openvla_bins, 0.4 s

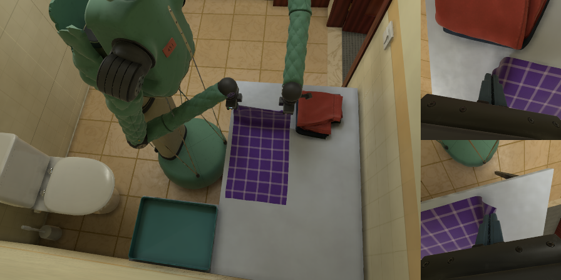R 129 -176 1605, 25 28 92, 12 -96 26, 2. L 377 -150 1564, 13 28 95, -13 96 -27, 2. Base. Camera 1547, -11 -38 -92

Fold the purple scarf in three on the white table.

122 162 103 150 134 122 11 122 161 103 152 129 126 11 128 128 128
